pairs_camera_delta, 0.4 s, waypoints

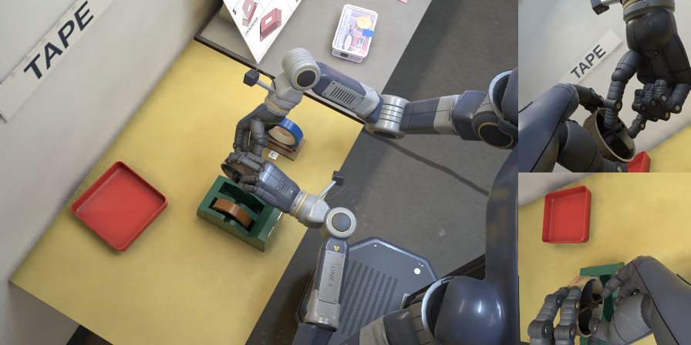R -29 -23 1153, -16 99 4, -61 -13 78, 18, tips 15 24 124, 15 70 125, 6 44 74, -10 40 66, -21 39 60. L -36 0 1139, -76 -13 63, 42 64 64, 74, tips 15 -3 125, 23 -92 126, 6 -92 125, -10 -43 56, -22 -42 51. Base. Camera 2042, 5 -39 -92

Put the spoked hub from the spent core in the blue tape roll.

R: position x=-8 y=+11 z=-5 rotation rx=+0.2 ry=-0.2 rz=+0.1 grip=+1 thumb thumb_x=+0 thumb_y=+0 thumb_z=+0 index index_x=+0 index_y=+0 index_z=+0 middle middle_x=+0 middle_y=-1 middle_z=+0 ring ring_x=+0 ring_y=+0 ring_z=+0 little little_x=+0 little_y=+0 little_z=+0 | L: position x=+0 y=+0 z=+0 grip=-15 thumb thumb_x=+0 thumb_y=-16 thumb_z=+0 index index_x=+0 index_y=+9 index_z=+0 middle middle_x=+0 middle_y=+7 middle_z=-1 ring ring_x=+0 ring_y=+0 ring_z=+0 little little_x=+1 little_y=+0 little_z=+0 | base forward=+0 left=+0 turn_left=+0.0
